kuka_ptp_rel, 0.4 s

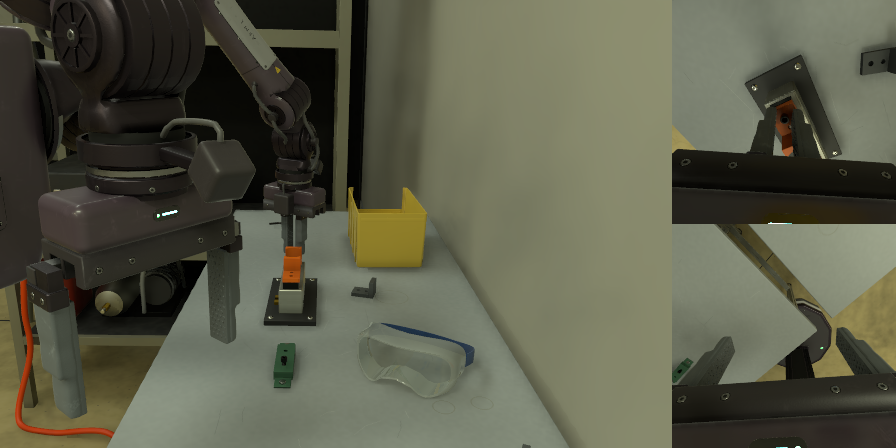R joints 142 -1 -123 94 -51 50 -172, 441 48 254, 0 0 -100, 0 -100 0, 110. L joints 24 143 -93 114 -24 26 -5, 54 613 89, 0 0 -100, 99 15 0, 16. Torso joints 704. Base. Camera 751 -150 460, -59 75 -30, 78 62 2

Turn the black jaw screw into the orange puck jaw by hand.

R: PTP_REL {A1 0.03, A2 0.04, A3 0.03, A4 0.06, A5 -0.01, A6 -0.02, A7 0.03}
L: PTP_REL {A1 0.36, A2 0.32, A3 -0.47, A4 0.23, A5 0.38, A6 -0.22, A7 -0.21}
L: GRIP(10.0)
